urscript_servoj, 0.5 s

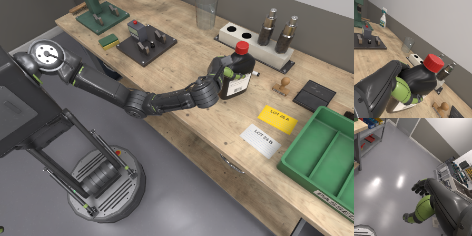R joints 131 27 -90 116 95 -99 100, 388 -59 454, 0 0 -100, 97 -23 0, 70, tips 15 4 124, 21 90 125, 4 89 126, -13 90 122, -27 92 108. L joints 44 23 15 77 -63 -98 127, 458 660 319, 33 82 -46, 92 -38 -2, 51, tips 14 -6 125, 21 -72 126, 3 -72 125, -12 -72 121, -28 -71 110. Torso joints 428. Camera 701 176 834, -42 33 -85, 72 69 -9
servoj([2.2855, 0.4702, -1.5638, 2.0207, 1.6507, -1.7199, 1.7413]) # right
rq_move(69) # right
set_thumb([0.015, 0.004, 0.124]) # right
set_index([0.021, 0.090, 0.125]) # right
set_middle([0.004, 0.089, 0.126]) # right
set_ring([-0.013, 0.090, 0.122]) # right
set_little([-0.027, 0.092, 0.108]) # right
servoj([0.7660, 0.4074, 0.2652, 1.3425, -1.1066, -1.7067, 2.2176]) # left
rq_move(119) # left
set_thumb([0.014, -0.006, 0.125]) # left
set_index([0.021, -0.072, 0.126]) # left
set_middle([0.003, -0.072, 0.125]) # left
set_ring([-0.012, -0.072, 0.121]) # left
set_little([-0.028, -0.071, 0.110]) # left
set_torso([0.428])

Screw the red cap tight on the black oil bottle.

servoj([2.2870, 0.4746, -1.5621, 2.0229, 1.6527, -1.7210, 1.7396]) # right
rq_move(68) # right
set_thumb([0.014, 0.004, 0.124]) # right
set_middle([0.004, 0.090, 0.126]) # right
set_ring([-0.013, 0.090, 0.121]) # right
set_little([-0.028, 0.092, 0.108]) # right
servoj([0.9114, 0.4828, 0.2778, 0.9765, -1.1591, -1.6695, 2.4396]) # left
rq_move(159) # left
set_thumb([0.016, -0.042, 0.119]) # left
set_index([0.021, -0.054, 0.121]) # left
set_middle([0.004, -0.062, 0.122]) # left
set_ring([-0.012, -0.070, 0.121]) # left
set_little([-0.027, -0.068, 0.109]) # left
